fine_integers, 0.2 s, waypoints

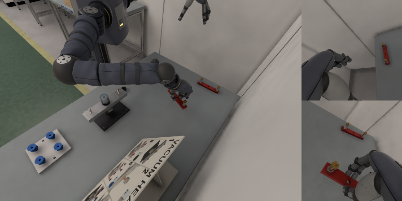R 527 -386 84, 1 0 -100, 75 66 0, 19, tips 15 29 124, 24 63 125, 6 63 125, -10 43 56, -22 41 51. L 523 -84 313, 0 0 -100, -100 0 0, 96, tips 15 12 123, 21 -106 124, 4 -106 125, -13 -107 122, -28 -104 102. Base. Camera 487 -830 587, -12 61 -78, 97 23 3
52706,-38625,8399,12893,28565,-23,1901,1528,2911,12425,2391,6291,12527,605,6333,12496,-1007,4250,5597,-2184,4146,5113,52334,-8382,31285,22221,-22203,-16,9600,1506,1198,12309,2111,-10566,12424,395,-10620,12530,-1256,-10690,12154,-2815,-10437,10222,0,0,0

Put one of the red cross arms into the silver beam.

51097,-39474,10576,12644,28679,-20,448,1635,4585,11949,2256,5442,12286,598,5573,12207,-1057,4206,5643,-2118,4070,5177,52310,-8374,31299,22224,-22202,-6,9600,1504,1197,12309,2112,-10566,12424,395,-10620,12530,-1257,-10690,12154,-2816,-10437,10222,5,2,0
